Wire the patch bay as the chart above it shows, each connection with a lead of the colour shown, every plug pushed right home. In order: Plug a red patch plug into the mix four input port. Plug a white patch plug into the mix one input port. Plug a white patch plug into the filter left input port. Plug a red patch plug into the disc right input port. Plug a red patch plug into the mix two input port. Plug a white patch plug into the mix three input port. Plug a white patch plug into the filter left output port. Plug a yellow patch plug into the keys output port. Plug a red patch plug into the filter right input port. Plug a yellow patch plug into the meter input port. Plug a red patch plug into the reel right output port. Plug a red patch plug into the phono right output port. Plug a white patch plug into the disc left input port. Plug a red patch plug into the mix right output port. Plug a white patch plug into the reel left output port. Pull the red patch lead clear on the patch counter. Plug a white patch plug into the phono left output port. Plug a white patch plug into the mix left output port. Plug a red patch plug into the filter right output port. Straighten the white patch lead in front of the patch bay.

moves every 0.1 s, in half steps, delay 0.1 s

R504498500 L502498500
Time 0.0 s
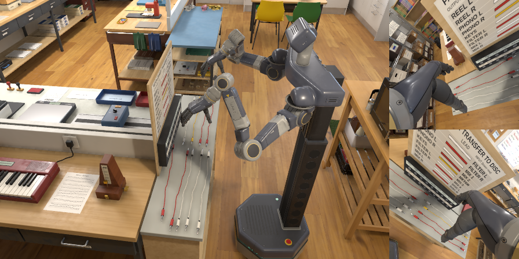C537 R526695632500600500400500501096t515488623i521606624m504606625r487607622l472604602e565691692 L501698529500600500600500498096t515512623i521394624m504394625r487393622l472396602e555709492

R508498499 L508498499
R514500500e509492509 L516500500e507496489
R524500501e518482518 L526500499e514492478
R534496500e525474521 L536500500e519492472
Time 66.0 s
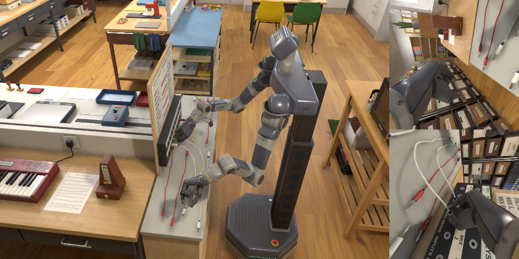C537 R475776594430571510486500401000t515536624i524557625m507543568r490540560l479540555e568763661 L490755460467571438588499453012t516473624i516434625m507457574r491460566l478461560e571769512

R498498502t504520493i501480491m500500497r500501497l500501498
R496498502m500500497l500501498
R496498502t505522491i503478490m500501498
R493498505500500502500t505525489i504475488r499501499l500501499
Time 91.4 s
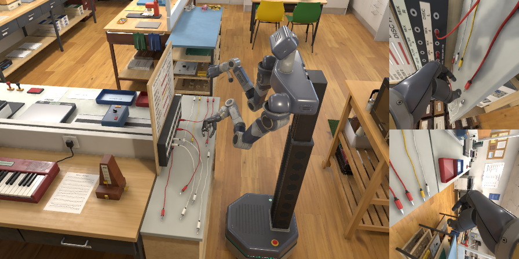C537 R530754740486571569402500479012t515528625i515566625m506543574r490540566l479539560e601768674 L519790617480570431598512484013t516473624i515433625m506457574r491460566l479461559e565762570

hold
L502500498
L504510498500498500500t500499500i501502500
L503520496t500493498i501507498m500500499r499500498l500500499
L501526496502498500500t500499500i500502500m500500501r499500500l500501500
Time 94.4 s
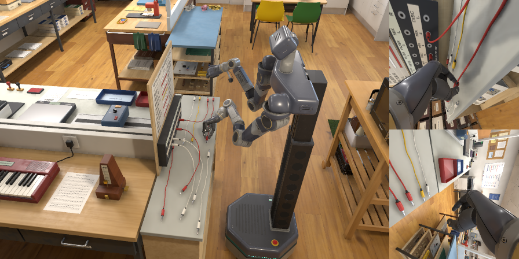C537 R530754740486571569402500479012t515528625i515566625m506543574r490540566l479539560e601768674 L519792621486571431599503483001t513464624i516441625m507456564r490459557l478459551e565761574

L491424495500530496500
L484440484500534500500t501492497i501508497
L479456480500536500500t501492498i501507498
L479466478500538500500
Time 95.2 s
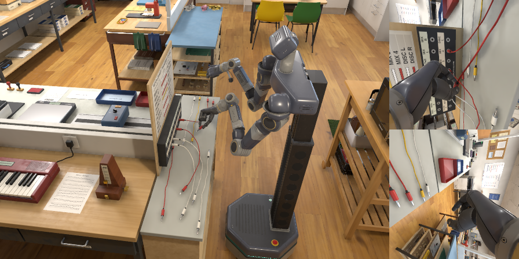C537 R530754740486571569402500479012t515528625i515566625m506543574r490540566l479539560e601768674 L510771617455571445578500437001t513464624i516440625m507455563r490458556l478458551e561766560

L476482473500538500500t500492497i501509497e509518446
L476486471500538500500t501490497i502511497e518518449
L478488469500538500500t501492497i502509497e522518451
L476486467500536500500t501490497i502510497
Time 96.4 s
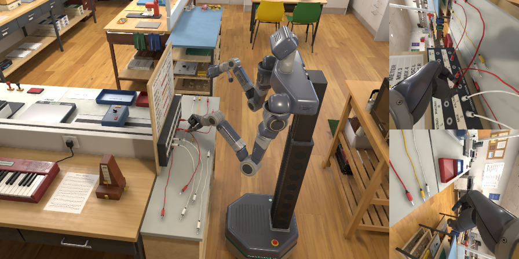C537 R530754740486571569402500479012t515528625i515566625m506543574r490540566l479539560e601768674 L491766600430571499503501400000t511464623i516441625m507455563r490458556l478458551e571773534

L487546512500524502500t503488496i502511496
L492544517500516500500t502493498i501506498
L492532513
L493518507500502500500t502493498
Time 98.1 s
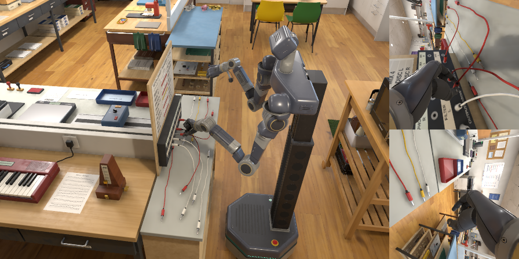C537 R530754740486571569402500479012t515528625i515566625m506543574r490540566l479539560e601768674 L485776604431572504494500400001t512464624i516440625m507455563r490458556l478458551e568772533

L496498499
L498498498
L496500499
L494500499
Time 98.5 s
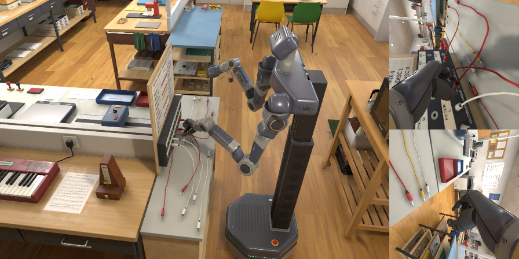C537 R530754740486571569402500479012t515528625i515566625m506543574r490540566l479539560e601768674 L484776605431572504494500400001t512464624i516440625m507455563r490458556l478458551e567772533

L492500499
L492498499
L492498499
L490500499
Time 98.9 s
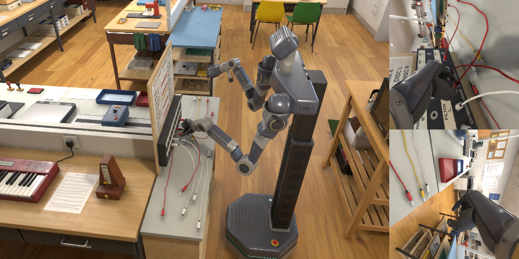C537 R530754740486571569402500479012t515528625i515566625m506543574r490540566l479539560e601768674 L482776605431572504494500400001t512464624i516441625m507455563r490458556l478458551e566772533

L488500500t500492498i501508498
L504498498t500489497i501510497
Lt500488496
Lt501488496i502511496
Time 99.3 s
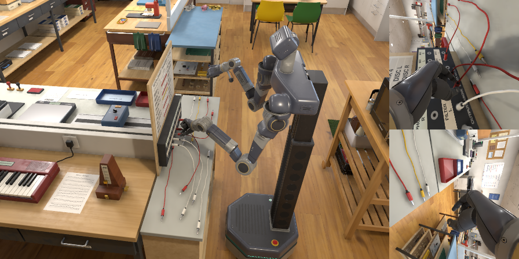C537 R530754740486571569402500479012t515528625i515566625m506543574r490540566l479539560e601768674 L481776605431572504494500400001t512464624i516441625m507455563r490458556l478458551e565771534

hold
hold
L502500498
Lt505489497i502512496
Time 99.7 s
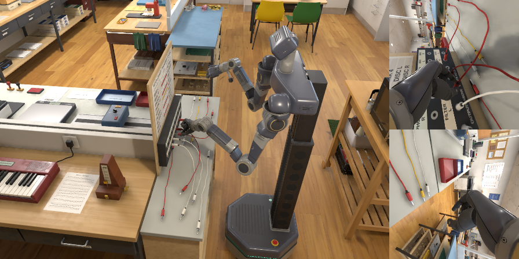C537 R530754740486571569402500479012t515528625i515566625m506543574r490540566l479539560e601768674 L481776605431572504494500400000t511464624i516441625m507455563r490458556l478458551e565771534

L498500498t505487496i502514495
Lt502492498i501508498
L498498498t499498500i500501500
Lt499501500i500498500
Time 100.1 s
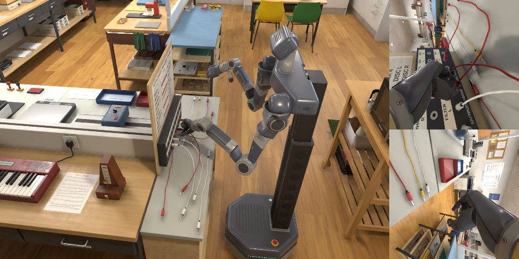C537 R530754740486571569402500479012t515528625i515566625m506543574r490540566l479539560e601768674 L481776605431572504494500400001t513464624i516441625m507455563r490458556l478458551e565771534

L498498496500502502500t499502500i500497500
L500500496500504502500t499503499i500497499
L503500496500508502500i500498500
L505498495500510502500t500502500m500500501r500500501l500500501
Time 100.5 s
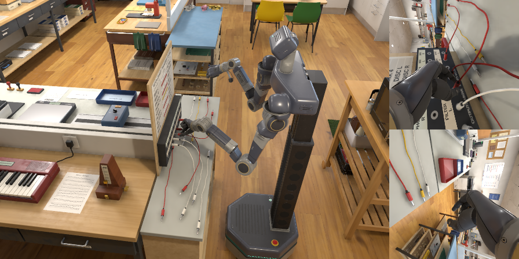C537 R530754740486571569402500479012t515528625i515566625m506543574r490540566l479539560e601768674 L480776605430571505492500400004t512466624i516438625m507455563r490458556l478458551e565771533

L505498495500508502500t502502500m500501505r500500503l500501504
Lt504496501i500504500m499501511r500502510l501503509
L500500498500502500500t503496501
Li500505500
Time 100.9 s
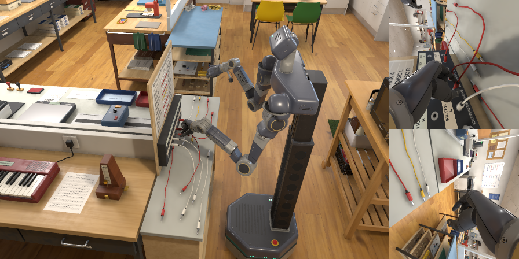C537 R530754740486571569402500479012t515528625i515566625m506543574r490540566l479539560e601768674 L481776605430571509487500401006t513468624i516438625m507457568r490459560l478460555e565771533

Lt501497499i500503499l500500501
Lt502485495i502514495m500500499r500500498l500499498
Lt503474489i504525489m500500497r500500497l501500497
L500498498t504469485i506529485l501499497
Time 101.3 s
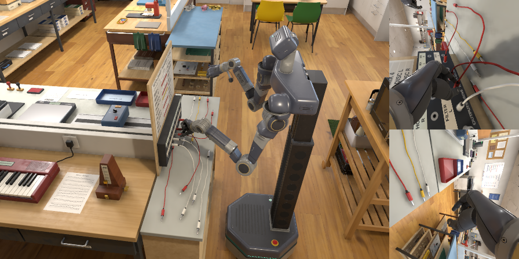C537 R530754740486571569402500479012t515528625i515566625m506543574r490540566l479539560e601768674 L481776605430571510486500401001t515465624i516441625m506456574r490460566l478461559e565771533

L498498498t504472487i505527486m500500497r500500497l501499497
L498500498t502479492i502521491m500500497r500500497
L494498499t502481493i503520492m500500497l500500498
L490498497t503477490i504522490m500500497r500499497l500500498
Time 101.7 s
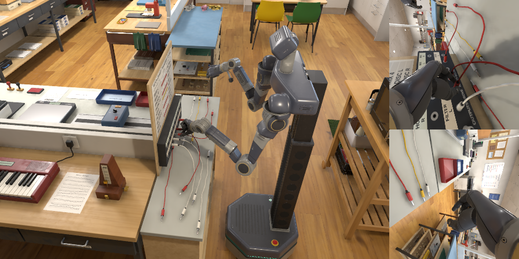C537 R530754740486571569402500479012t515528625i515566625m506543574r490540566l479539560e601768674 L481776605430571510486500401000t515464624i516442625m506456570r490459561l479460555e565771533

L484498498t503474488i505525488m500500497l500500498
L479500497t504471487i506528486m500500497r500499497l500499498
L480500499t504470486i505530485m500500497r500499497l500499498
L480500499m500500497l500499498
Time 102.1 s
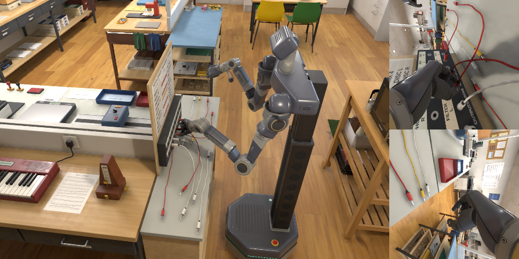C537 R530754740486571569402500479012t515528625i515566625m506543574r490540566l479539560e601768674 L479776605430571510486500401000t515463624i516442625m506456566r490459558l478460553e563770533

L475500497i506529485m500499498r500499498
L473500497
L473500497
L479500497t501481493i503518493
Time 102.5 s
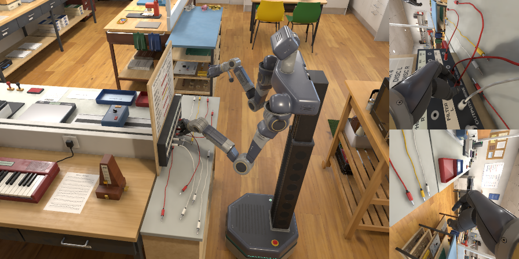C537 R531754740485571569402500479012t515528625i515566625m506543574r490540566l479539560e601768674 L477776605431571510486500401000t516464624i516443625m506455563r490458556l478459551e560769533

L485502496t500496499i500503499
L491502495t500501500i500498500
L495500495t500502500i500497500
Lt499503500i500497500
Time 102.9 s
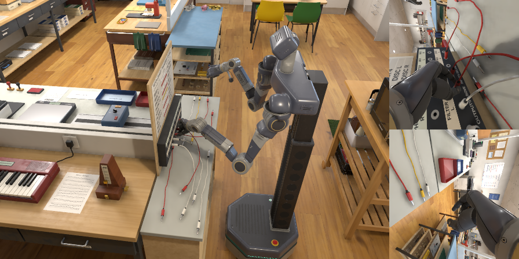C537 R530754740486571569402500479012t515528625i515566625m506543574r490540566l479539560e601768674 L475776605430571510486500401002t517465624i516441625m506455563r490458556l478459551e559769533

L501500496t499507500i500495500m500501502r500501502l500501501
Li499494500m500501505r500501504l501502503
Lt499504500m500501507l501502505
Lt499501500i499499500m500500504r500501506
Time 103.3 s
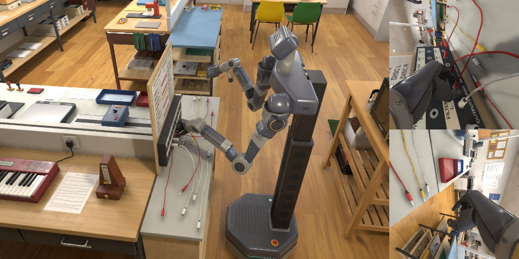C537 R530754740486571569402500479012t515528625i515566625m506543574r490540566l479539560e601768674 L474776605430571510486500401011t516471624i516435625m506456565r490459558l478460552e560769533

R501498492 L514498496m500500502
R499498478 L539500493m500500502r500501505l500500502
R499498458500502500500 L553500491r500500502
R497498432500504500500 L539498493m500500502r500500502l500500502
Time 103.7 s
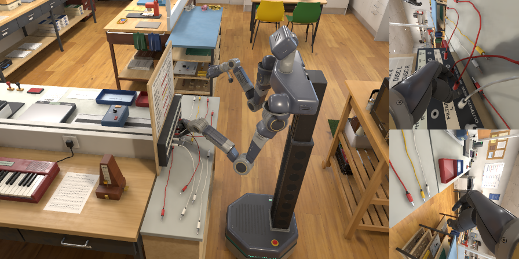C537 R530754738486571569402500479012t515528625i515566625m506543574r490540566l479539560e601769673 L478776605430571510486500401013t515473624i515433625m506456570r490460564l479461557e563770533

R495498412500506500500 L521492489m500500502
R494500400500506500500 L519482477500496500500m500500502l500500502
R493502396500508500500 L523474459500490500500m500500502
R493502392500508500500 L526470430500484500500m500500502
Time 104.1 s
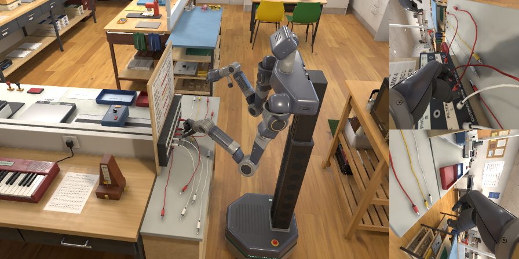C537 R529754721488571570401500483012t515528625i515566625m506543574r490540566l479539560e601773663 L485774602430571509488500401012t515473624i515433625m506457572r490460566l478461559e569772532

R492502390500506500500 L523472408500478500500
R494504390500506500500 L518474401500476500500
R494504390500506500500 L511478398500474500500
R493506392500506500500 L507480396500474500500
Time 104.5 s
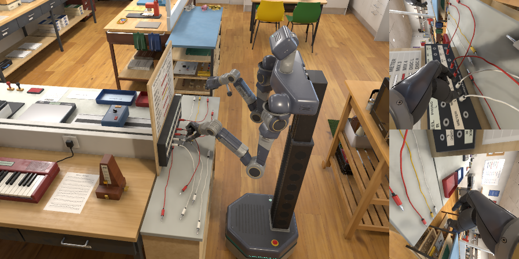C537 R527755697492571570401500488012t515528625i515566625m506543574r490540566l479539560e603775651 L489768584429570499502500400012t515473624i515433625m506457574r490460566l478461560e579775531

R493506396500508500500 L505482395500474500500
R493506394500508498500 L505484395500472498500
R493508392500506498500e467496528 L505488395500472498500
R493510394500506500500 L503490395498474500500
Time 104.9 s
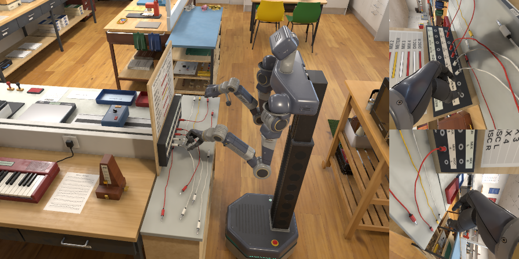C537 R525757673495571571400500493012t515528625i515566625m506543574r490540566l479539560e602776649 L491764560431571485522501403012t515473624i515433625m506457574r490460566l478461560e585776532

R495510394500508500500 L501488395498474500500
R495512394498508500500 L499488395500472500500
R494514400498506500500e426486491 L498488402500474500500
R495516414500506500500e453494464 L499488415500478500500
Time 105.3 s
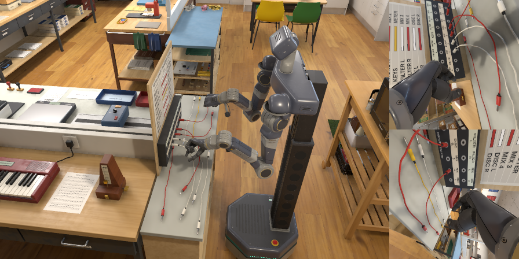C537 R524759650499570571400500499012t515528625i515566625m506543574r490540566l479539560e589773654 L491762537435571471542501409012t515473624i515433625m506457574r490460566l478461560e587776532

R497516426e481500442 L501490427498480500500
R499518426498504498500e497504432 L503490429498480500500
R498524420498504500500e501500429 L504490421500480500500
R497528414500504500500e501498431 L501492411500478500500
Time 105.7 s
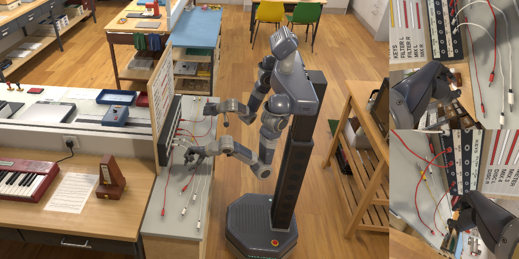C537 R522763632502570571400500503012t515528625i515566625m506543574r490540566l479539560e583773643 L491760519441571461555501417012t515473624i515433625m506457574r490460566l478461560e584776530

R498534405500504502500e500494434 L498492404500476500500
R497538400500504504500e498490434 L499492397500474500500
R498540402499506504500e495486440 L501490395498474500500
R498544404499506506500e489484445 L501490395498474500500
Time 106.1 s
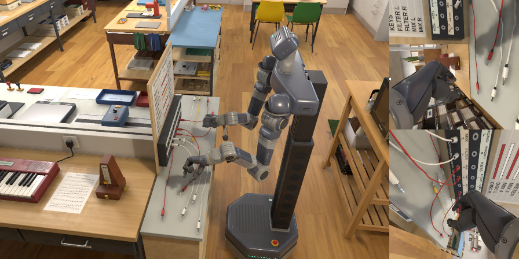C537 R521770611504570571400499507012t515528625i515566625m506543574r490540566l479539560e583772628 L490758497449571452569501428012t515473624i515433625m506457574r490460566l478461560e579774526

R496550408499504508500e497484444 L501490397500474500500
R495556414499504508500e499482446 L502490401500474500500
R497556428499504510500 L503490411498476500500
R499550446499502510500 L501492425498480500500
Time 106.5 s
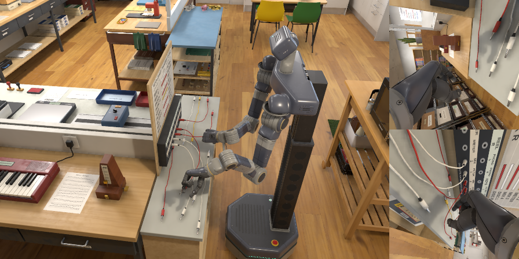C537 R520781591504570571401494511012t515528625i515566625m506543574r490540566l479539560e582768615 L491757473459571443582501443012t515473624i515433625m506457574r490460566l478461560e573772519

R502538466499502506500 L500492450500486500500
R501524480499500504500 L500494470500492500500
R503510492 L502496488498496500500
hold
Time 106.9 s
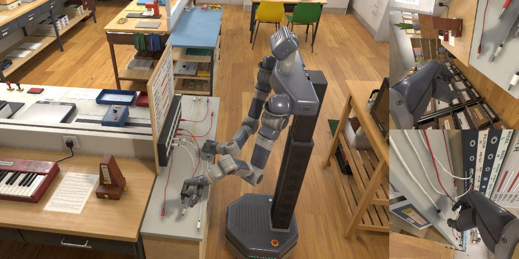C537 R519790581501570572402488513012t515528625i515566625m506543574r490540566l479539560e581765610 L490756460466572439588500452012t515473624i515433625m506457574r490460566l478461560e569769514

L502498502
L502498502
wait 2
L502498504
R500500504 L503498506
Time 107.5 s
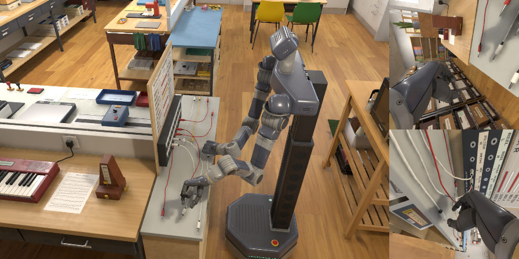C537 R520791581501570571401488513012t515528625i515566625m506543574r490540566l479539560e581765610 L491755460467571438588500453012t515473624i515433625m506457574r490460566l478461560e569769514

hold
hold
hold
R503508506500502502500t500503499i500498499
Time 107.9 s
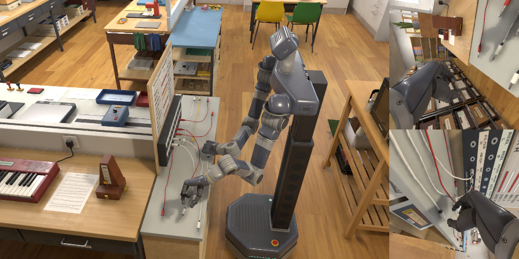C537 R519791581501570571401488513012t515528625i515566625m506543574r490540566l479539560e581766610 L491756460467571438588500453012t515473624i515433625m506457574r490460566l478461560e570769514

R501520510t501508498i501494499m500501499r500500498l500500499
R499528510500502500500t500503499i500499500m500501500r499500500l501500500
R499530508t501505499i501496499m500500499r500500499l500500499
R501528506t501507498i501493498m500500497r500500497l500500497
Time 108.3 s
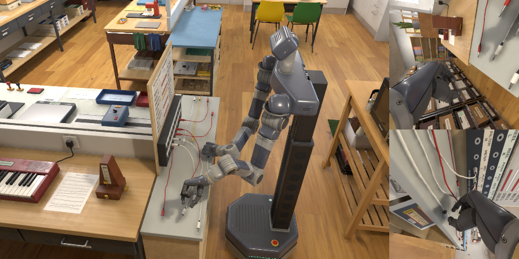C537 R519795583502570571402488514006t515533623i516563625m506544573r490540565l479539559e582766611 L491756460467571438588500453012t515473624i515433625m506457574r490460566l478461560e570769514

R500522504498500500500t500496501i500501501m500500501r500500501l500500501
R502514502i499504502
R502510502t500492502i499505502r500500502l500500502
Rt502492502i499502500
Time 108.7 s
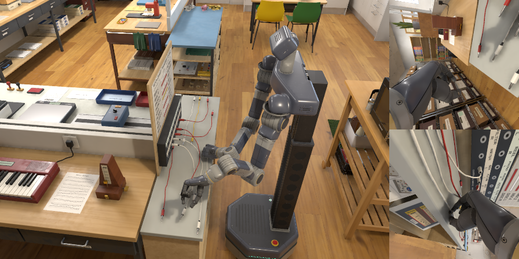C537 R519799583501570571402488514004t513535623i516564626m506544574r490540566l479539560e582766611 L491755460467571438588500453012t515473624i515433625m506457574r490460566l478461560e570769514

Rt503491503
Rt504498502i501494499
Rt503501501
Rt503503501i500495500
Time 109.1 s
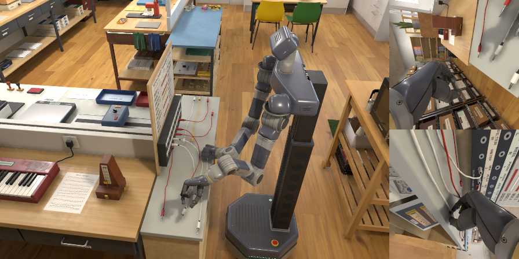C537 R519799582502571571402488514003t512534624i516562625m506544574r490540566l478539560e582766611 L491756460467571438588500453012t515473624i515433625m506457574r490460566l478461560e570769514

Rt503499501i499500500
Rt505505499i501494498m500500499r500500499l501500499
Rt505511496i502486495m500500497r500500497l501500497
Rt506516494i503483493
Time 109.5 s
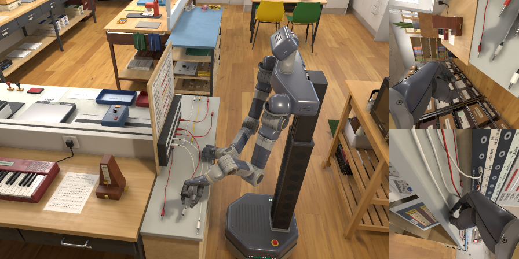C537 R519799582502571571402488514001t511536624i516560625m506544574r490540565l479539559e582766611 L491756460467571438588500453012t515473624i515433625m506457574r490460566l478461560e570769514

Ri503484494m500500497r500500497l501500497
Rt506516494i503484494m500500497r500500497l501501497
Rm500500497
Rm500500497r500500497l500500498
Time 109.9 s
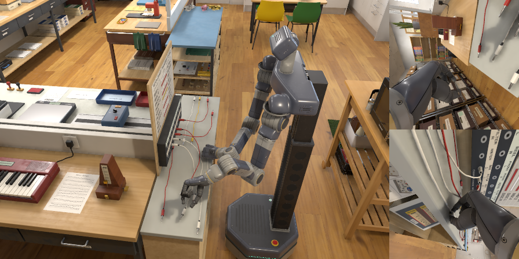C537 R519799583502570571402488514000t512537623i516559625m507544570r490540561l479540555e582766611 L491755460467571438588500453012t515473624i515433625m506457574r490460566l478461560e570769514

Rt505516495m500500497l500500498
Rm500500497r500501497l500500498
R502502504
R502492502500498496500m500500497l500501498
R500476500499494492500r500501498l500501499
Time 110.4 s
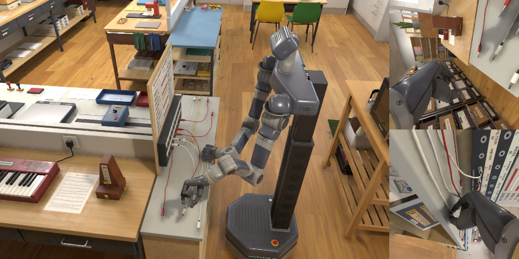C537 R519799583502570571402488514000t512537623i516559625m507544566r490541558l479540552e582766611 L491756460467571438588500453012t515473624i515433625m506457574r490460566l478461560e570769514

R496452500499486490500t504513495i502486495m500501498l500501499
R493438505500478488500t503508498i500492498m500501498r499501499l500501499
R490434515501472490500t503506498i500494498m500501499r499502499
R487438524499466492500
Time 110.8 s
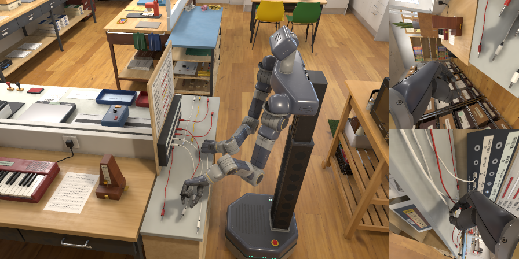C537 R517789583498571571400496501001t513536624i516560625m507545563r490542556l478541551e581767613 L490755460467571438588500453012t515473624i515433625m506457574r490460566l478461560e569769514

R484446532499464494500t502508498i501492498
R483452538502464498500t501510497i501490497
R483456540502464500500t501512496i502488496
R485462540500464500500t501513495i502486495
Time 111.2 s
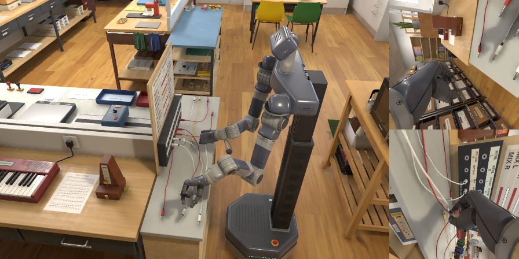C537 R512777590482571568403500474001t513536624i516560625m507545562r490543556l478542551e583770621 L491755460467571438588500453012t515473624i515433625m506457574r490460566l478461560e570769514

R485468542500464500500t502515495i503485495
R486472546500466500500t502516494i503483493
R486474550500466500500
R485476554500464502500
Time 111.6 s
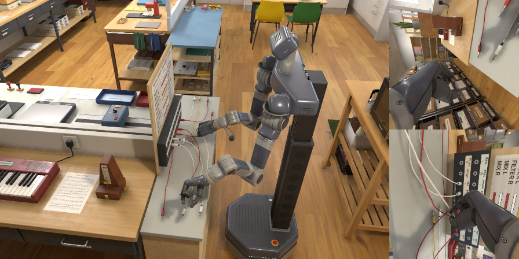C537 R508771599465571561414500450001t512536623i516559625m507545562r490543556l478542551e589774630 L491755460467571438588500453012t515473624i515433625m506457574r490460566l478461560e570769514

R485480556500464502500i503484494
R485482556502464500500
R485486556502464500500
R483488557500464500500 L502498502
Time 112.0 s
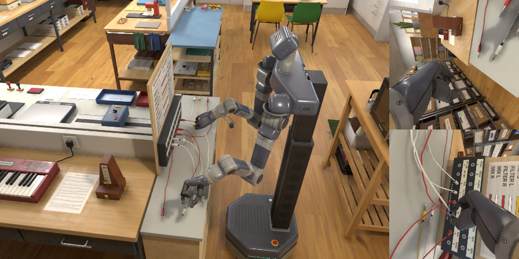C537 R503766611449571549431501428001t512536623i517559625m507545562r490543556l478542551e595776637 L491755460467571438588500453012t515473624i515433625m506457574r490460566l478461560e570769514

R483490561500464500500
R483492561500464500500
R483498559500464500500
R481502555500464500500
